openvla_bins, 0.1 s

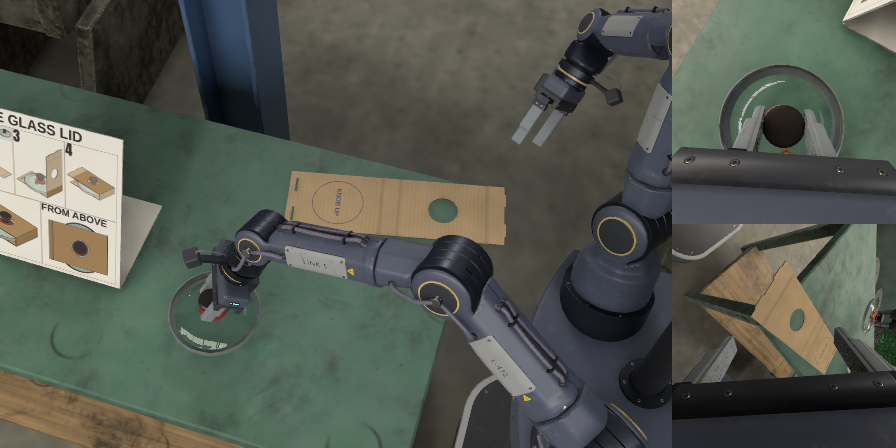R 362 -160 1587, -50 80 34, -52 5 -86, 110. L -220 135 1468, -48 51 71, -11 -84 53, 41. Camera 1394, -1 -53 -85

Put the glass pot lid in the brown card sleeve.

128 128 128 128 128 128 255 133 122 130 128 134 139 77
